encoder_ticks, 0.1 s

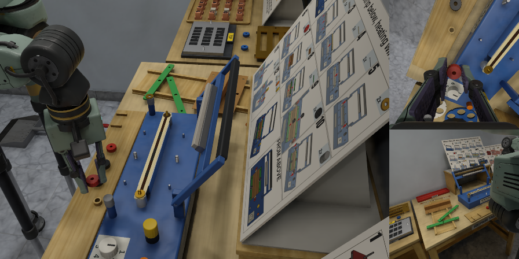R joints 106 106 -76 103 109 -99 -118, 519 -369 149, 1 0 -100, 88 47 1, 23. Torso joints 600. Base. Camera 793 -821 660, -13 76 -64, 99 14 -4
3254,3252,1181,3221,3289,923,708,23,600,0,0,2048

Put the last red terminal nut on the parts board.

3300,3261,1178,3242,3304,934,786,0,599,0,0,2048
